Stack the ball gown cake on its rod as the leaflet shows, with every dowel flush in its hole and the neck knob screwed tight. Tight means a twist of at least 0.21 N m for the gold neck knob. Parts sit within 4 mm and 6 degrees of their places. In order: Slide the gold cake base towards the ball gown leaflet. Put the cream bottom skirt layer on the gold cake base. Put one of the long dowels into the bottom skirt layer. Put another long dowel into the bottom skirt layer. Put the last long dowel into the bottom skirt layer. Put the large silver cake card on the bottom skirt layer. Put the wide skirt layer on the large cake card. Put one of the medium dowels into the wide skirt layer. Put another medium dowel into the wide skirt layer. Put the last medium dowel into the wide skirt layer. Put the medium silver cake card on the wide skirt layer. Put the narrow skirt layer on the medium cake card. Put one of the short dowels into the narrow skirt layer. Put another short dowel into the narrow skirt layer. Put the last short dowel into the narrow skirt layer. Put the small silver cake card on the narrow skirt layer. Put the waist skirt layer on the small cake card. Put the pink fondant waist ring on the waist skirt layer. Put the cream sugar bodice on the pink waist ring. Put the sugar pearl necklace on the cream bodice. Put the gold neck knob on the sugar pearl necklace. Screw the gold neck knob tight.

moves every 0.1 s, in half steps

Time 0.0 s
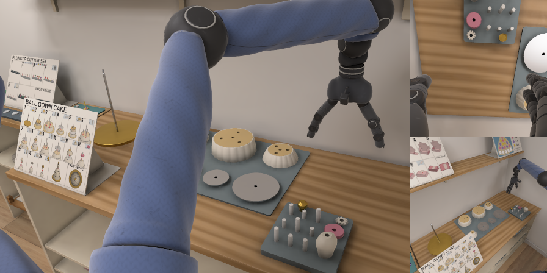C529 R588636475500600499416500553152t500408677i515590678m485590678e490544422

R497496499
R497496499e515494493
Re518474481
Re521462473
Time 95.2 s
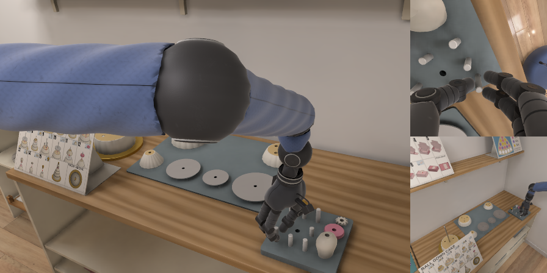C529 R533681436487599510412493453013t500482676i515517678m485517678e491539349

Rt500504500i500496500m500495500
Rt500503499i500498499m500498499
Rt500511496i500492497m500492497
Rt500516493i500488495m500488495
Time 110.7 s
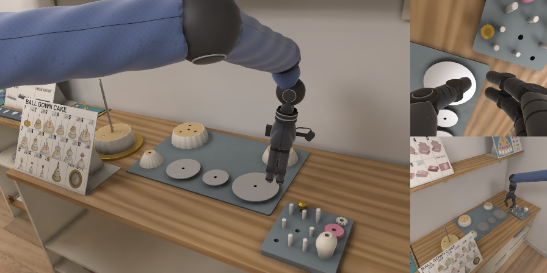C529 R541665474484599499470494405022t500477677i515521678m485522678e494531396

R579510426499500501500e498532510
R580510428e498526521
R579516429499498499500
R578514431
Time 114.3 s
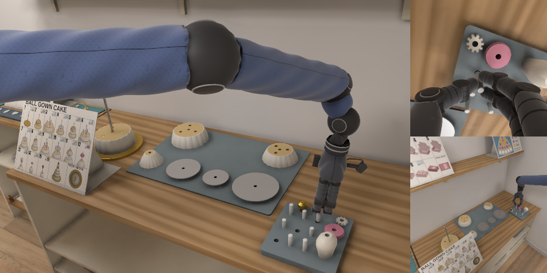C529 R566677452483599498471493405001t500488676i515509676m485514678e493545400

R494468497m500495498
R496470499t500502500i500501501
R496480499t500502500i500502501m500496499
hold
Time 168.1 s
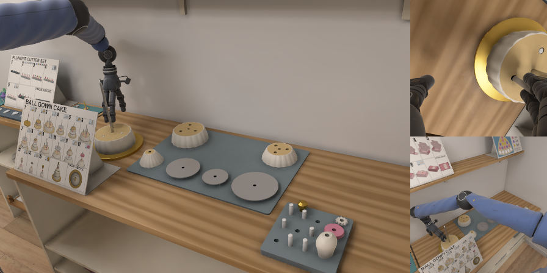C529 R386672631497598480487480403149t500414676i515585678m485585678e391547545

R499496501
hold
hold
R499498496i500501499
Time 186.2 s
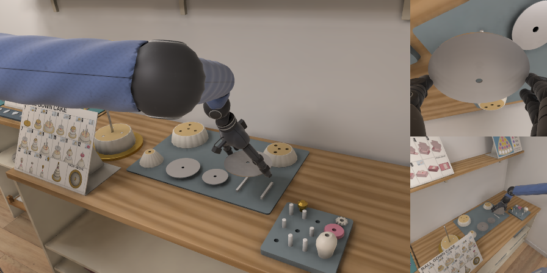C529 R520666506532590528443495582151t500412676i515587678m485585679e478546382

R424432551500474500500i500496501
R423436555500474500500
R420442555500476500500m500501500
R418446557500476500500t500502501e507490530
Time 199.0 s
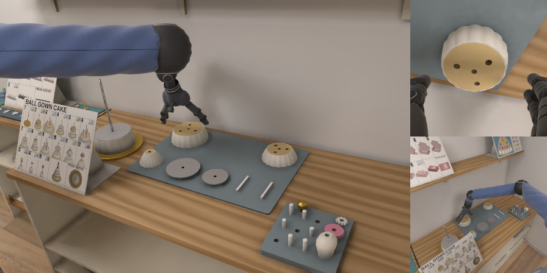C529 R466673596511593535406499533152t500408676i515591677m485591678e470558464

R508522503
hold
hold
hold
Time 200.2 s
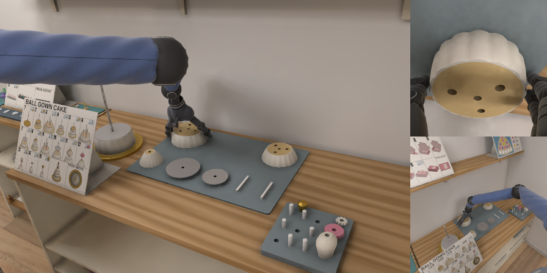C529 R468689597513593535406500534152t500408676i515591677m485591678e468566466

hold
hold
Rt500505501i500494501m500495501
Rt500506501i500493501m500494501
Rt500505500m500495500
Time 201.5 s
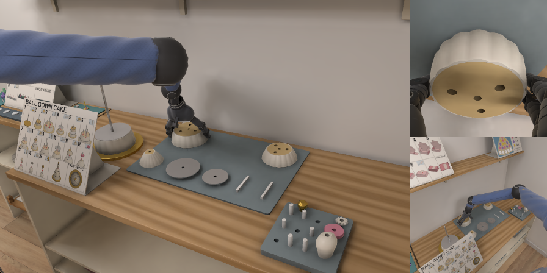C529 R468689597513593535406500534142t500417678i515582678m485580679e467566466

Rm500483503
Rt500523504i500480504m500482503
Ri500480504
hold
Rt500523503i500481503m500483502
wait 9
R496496499
R496492499
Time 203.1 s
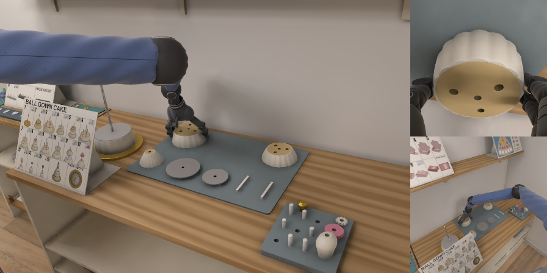C529 R468689597513593535406500534133t500421678i515578679m485575679e467566466

R497488500
R497482500
R497476500
R499474499
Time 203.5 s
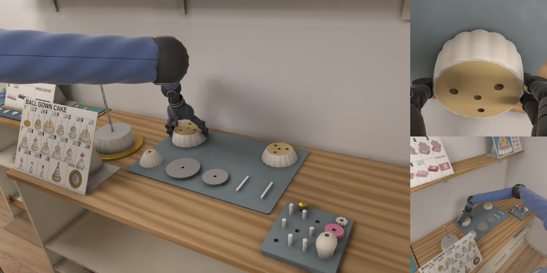C529 R468687597513593535406500534133t500421678i515578679m485575679e468565466

R497470497
R496470499
R497472500
R499478499
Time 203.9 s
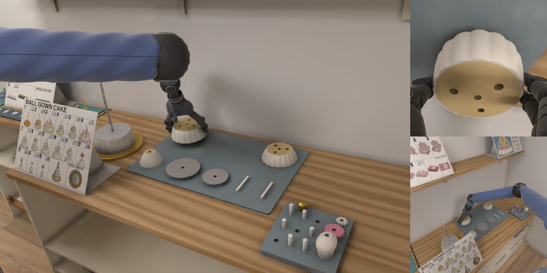C529 R468682597513593535406500534133t500421678i515578679m485575679e469563465

R499484499
hold
hold
R496486499
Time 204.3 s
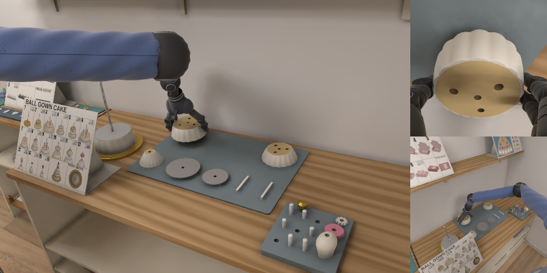C529 R468681597513593535406500534133t500421678i515578679m485575679e469562465

R494476497
R493464498e503482503
R492454500
R484440501500496500500
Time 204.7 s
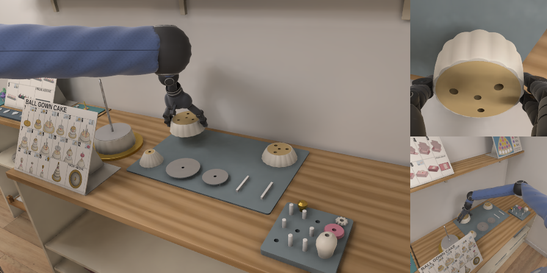C529 R467674597513593536406500534133t500421678i515578679m485575679e470559464

R476432501500492500500
R465420504500490500500
R456410506500488500500
R446406508500484500500e503456509
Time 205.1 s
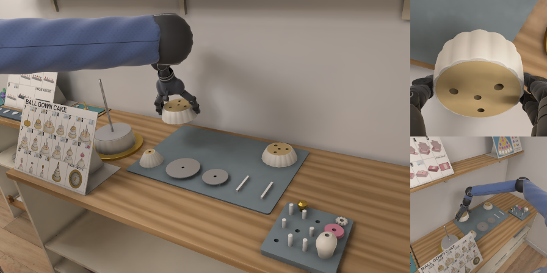C529 R459657598510592537403500526133t500421678i515578679m485575679e472552463

R439404506499482501500e501450513
R433404506499484501500
R432406505500484500500
R429408505499482499500
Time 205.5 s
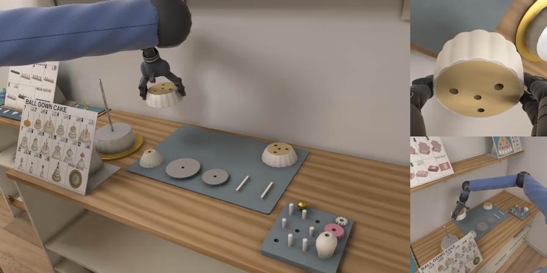C529 R447641599506592538401500515133t500421678i515578679m485575679e472542464

R429408505497482500500
R426410504499482501500e495456518
R424412502499482501500
R418414499499482501500
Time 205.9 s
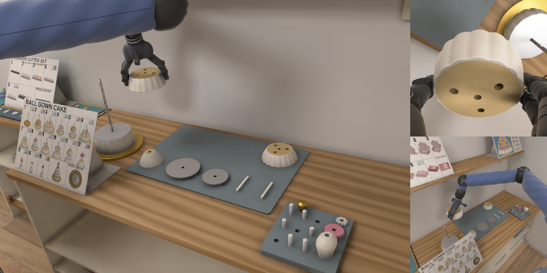C529 R430621600500593538400500501133t500421678i515578679m485575679e471533468

R414418497499482501500
R412426496500482500500
R408436494500480500500
R403450494499480501500e487476527
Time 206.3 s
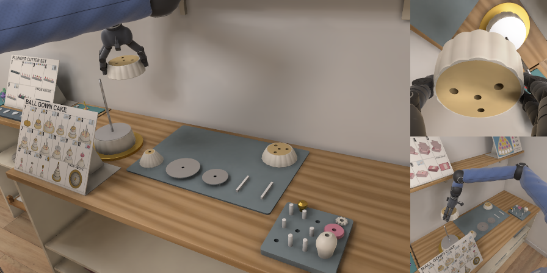C529 R412607599495592538401500487133t500421678i515578679m485575679e469526473

R401468496499482501500e484482532
R410486499499486501500e484494532
R421498499499490501500
R435506499
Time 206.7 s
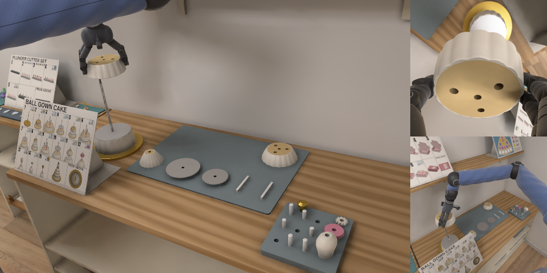C529 R394605599491593536402499478133t500421678i515578679m485575679e465523480

R448508498
R462506498
R473502498
R484498498
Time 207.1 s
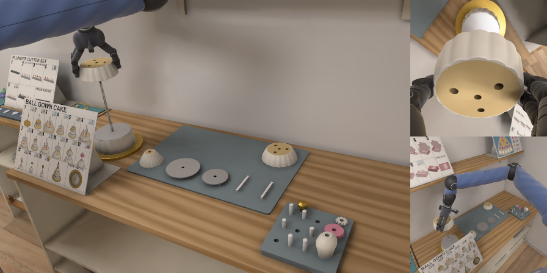C529 R387607598491593536402499478133t500421678i515578679m485575679e462524485

hold
hold
R496506499
R494516500
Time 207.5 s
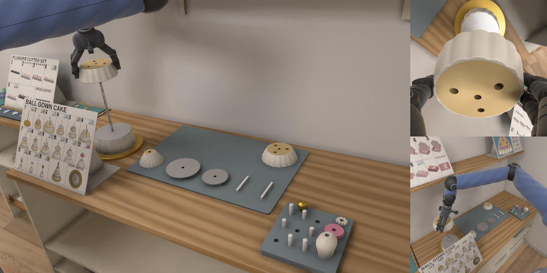C529 R387609598491593536403499478133t500421678i515578679m485575679e462525485

R494514500
R497504500
R497500497
R497502497
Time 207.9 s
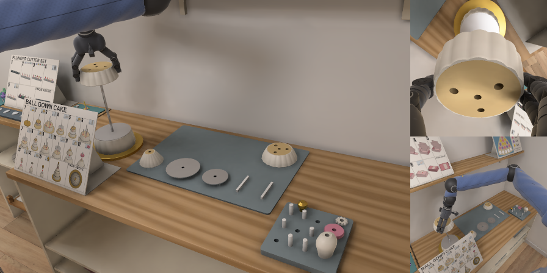C529 R387612598491593536403499478133t500421678i515578679m485575679e462527485

R496504499
R496504499
hold
hold
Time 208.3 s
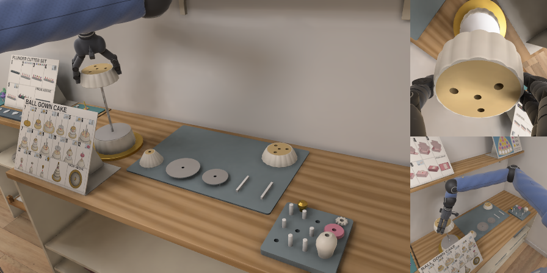C529 R387613598491593536403499478133t500421678i515578679m485575679e462528485

hold
hold
R497504500
R497514500
R496518499
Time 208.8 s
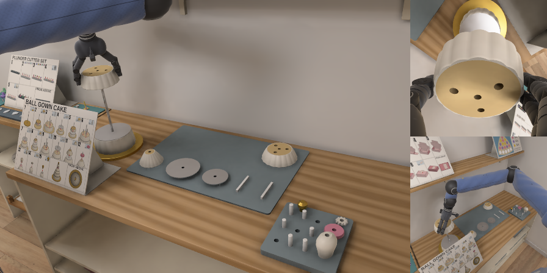C529 R387616599491593536403499478133t500421678i515578679m485575679e462530485

R496516499
R496508499
R496498499501500499500
hold
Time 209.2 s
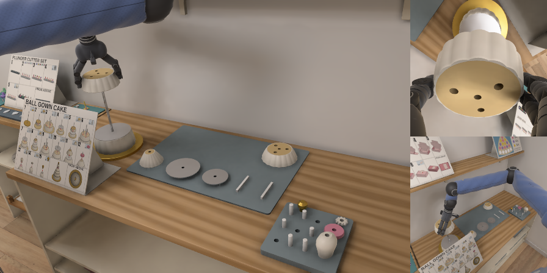C529 R387618599491593536403500478133t500421678i515578679m485575679e462531485

R496494499
R496496499e504500499
R496506499e501508499
R497520500e501514499
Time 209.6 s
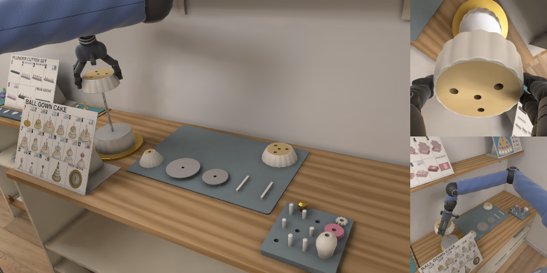C529 R387620599491593536403500478133t500421678i515578679m485575679e462531485

R497538500e503524497
R497548500
R496556499t500521502i500481502m500484502
R496562499
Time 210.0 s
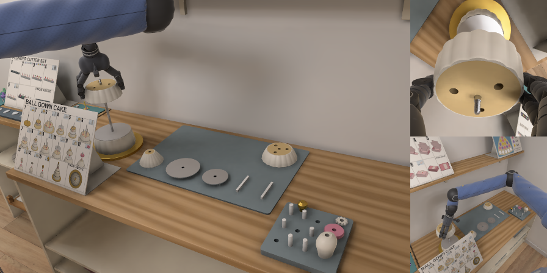C529 R387630599491593536403499478133t500421678i515578679m485575679e462538486

R496564499
R496564499
R496562499e499542496
R499560499e497536497
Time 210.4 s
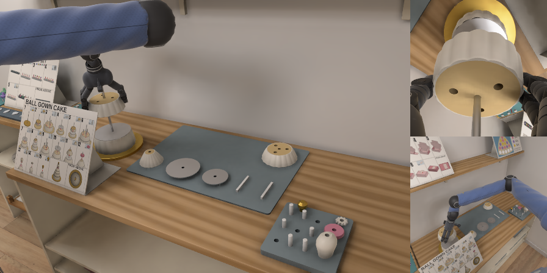C529 R387647599491593536403499478133t500421678i515577679m485574679e461547486

R497560500e497536497
R497554500e496534499
R496540499
R497526497
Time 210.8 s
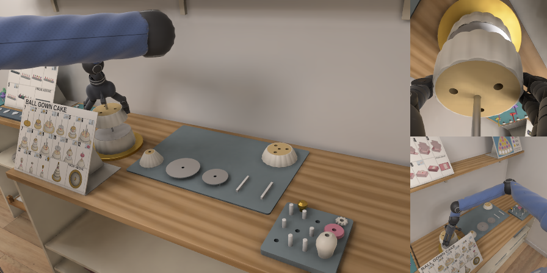C529 R387658599491593536403499478133t500421678i515577679m485574679e460553486

R499510499
R499500499
hold
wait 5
R497502497
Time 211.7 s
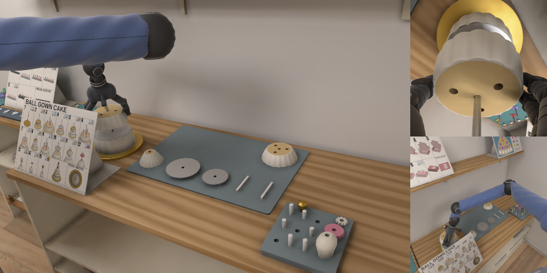C529 R387660599491593537403500478133t500421678i515577679m485574679e460555485

R497512497
R499520499
R497520500
R497522500
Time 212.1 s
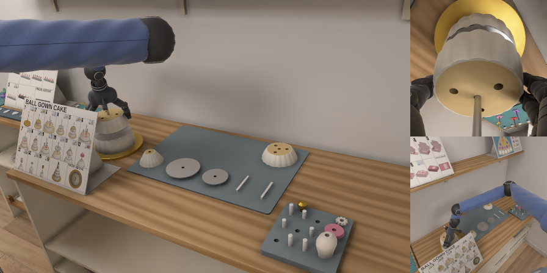C529 R387664599491593536403500478133t500421678i515577679m485574679e460558485

R497522497
R497520497
R497514500
R497506500
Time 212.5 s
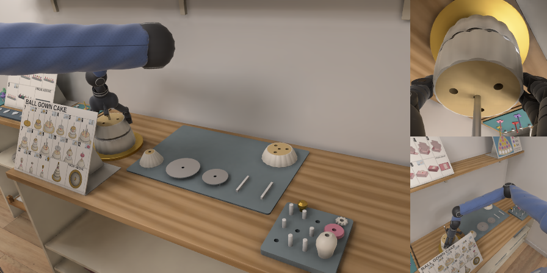C529 R387670599491593536403499478133t500421678i515577679m485574679e459561485

hold
hold
hold
R499496499t500511502i500491502m500493501
Rt500501500i500500501m500500501
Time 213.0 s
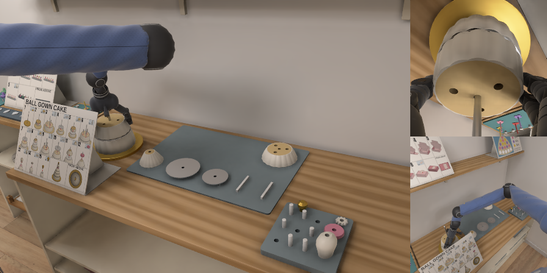C529 R387671599491593537403500478134t500421678i515578679m485575679e459562485

Rt500499500i500501500m500501500
Rt500496500i500502500m500502500
Rt500492500i500509499m500510499
R496502499t500490499i500513498m500515498
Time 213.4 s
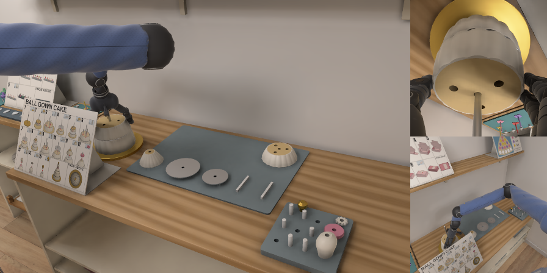C529 R387670598491593537403500478148t500414677i515586678m485583679e459562485

Ri500509499
Rt500494499m500506499
Rt500497499i500501500
hold
hold
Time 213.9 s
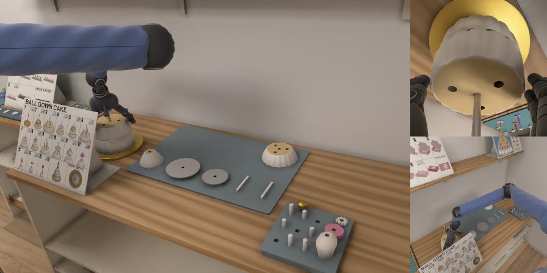C529 R387670598491593537403500478152t500406676i515592677m485592677e459562485

hold
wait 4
R497492500
R497482500
R499466499
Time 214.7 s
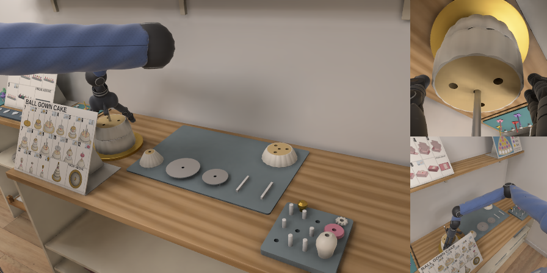C529 R387668598491593537403500478152t500406676i515592677m485592677e459561485

R499454499e506472500
R497450500
R494458500
R497472500
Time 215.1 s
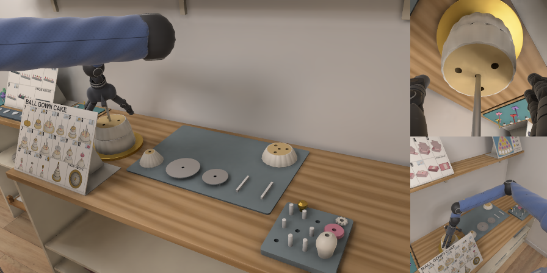C529 R387660598491593537403500478152t500406676i515592677m485592677e460555485

R497486500
hold
hold
hold
hold
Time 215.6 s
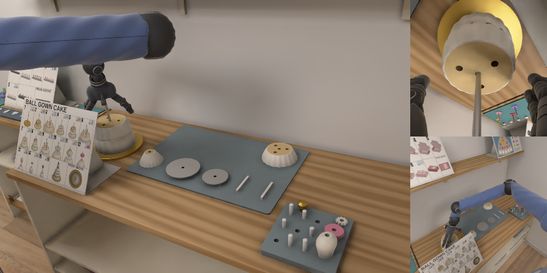C529 R387659598491593537403500478152t500406676i515592677m485592677e460555485

R510482485t500506501i500494501m500494501
R525470468t500514501i500486501m500486501
R545470446497496500500t500513500
R559482429496490501500t500510500i500489500m500490500e542480420
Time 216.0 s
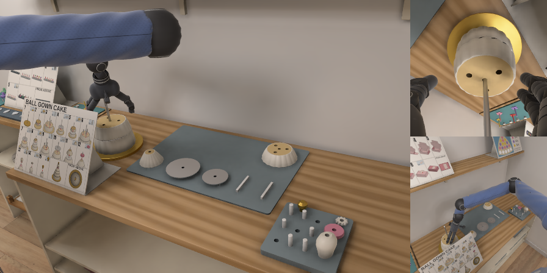C529 R394654590491593535403499476136t500420677i515578679m485579679e465552478

R568488420496490501500t500507500i500490499m500490499e542480412
R569492419494490500500t500506500i500490499m500490499
R569498419494490500500t500505500i500489500m500490500
R568500420494492500500t500506500i500488500m500488500
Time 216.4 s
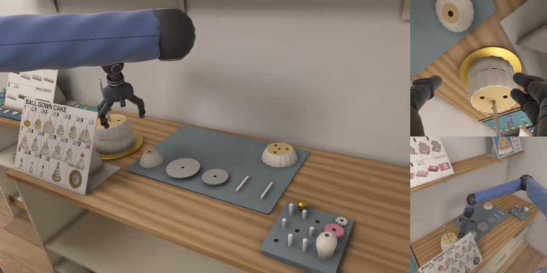C529 R410653572488594532405498469115t500428677i515565678m485566678e474548458

R568502420496492499500t500507500i500488500m500488500e527492407
R569502419496492499500t500508500i500488500m500488500e524484407
R571502421494492500500t500509500i500488500m500488500
R571502421496492501500t500509500i500488500m500488500
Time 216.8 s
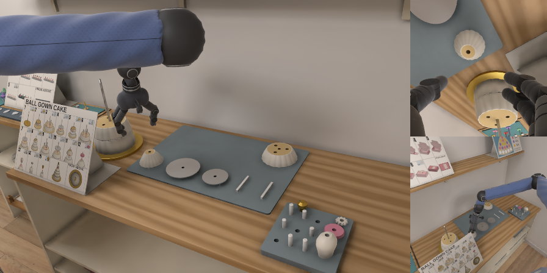C529 R425654555486595529407498463090t500438677i515550678m485550678e479546438

R571504421497494500500t500509500i500488500m500488500
R571504420496494499500t500509500i500488500m500488500
R571504421496492499500t500509500i500488500m500488500e506486417
R569504422496492499500t500511500i500488500m500488500
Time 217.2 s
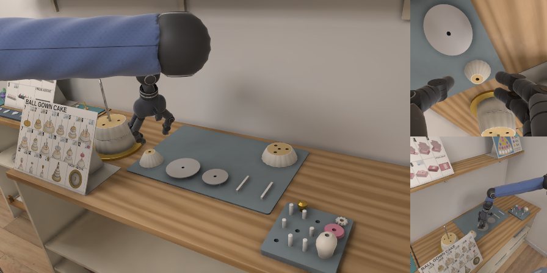C529 R441656538485595526409497458064t500449677i515535678m485536678e481544418

R569504422496494499500t500512500i500488500m500488500
R569506422496494499500t500512500i500488500m500488500
R572506422496494499500t500512500i500495500m500495500
R573504421496494499500t500513500i500495500m500495500
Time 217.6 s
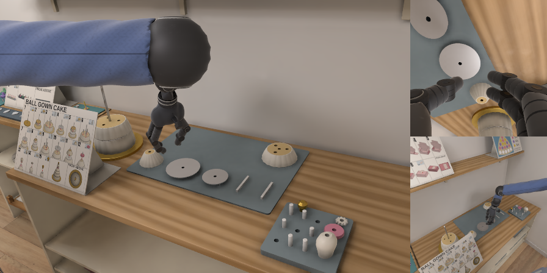C529 R455657523484596523411497454039t500463677i515524678m485524678e481542401

R571504421496494499500t500513500e493488435
R571506421496492499500t500503499i500496499m500496499e491488439
R572506422496492499500t500511496i500490497m500489497e490496443
R571506421496494499500t500504499i500498499m500498499e490496446
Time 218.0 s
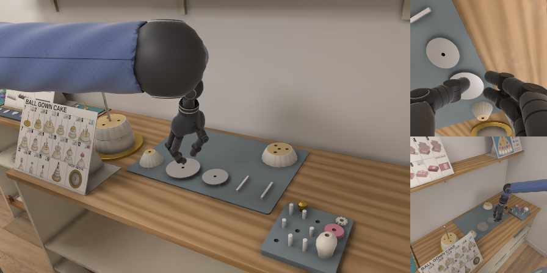C529 R473659504483597520414496449018t500477675i515517677m485517677e479540387

R571506421496494499500t500512497i500493498m500493498e489494452
R571506423496494499500t500498502i500505502m500505502
R569508422496492499500t500497502
R571508421497492497500t500496502
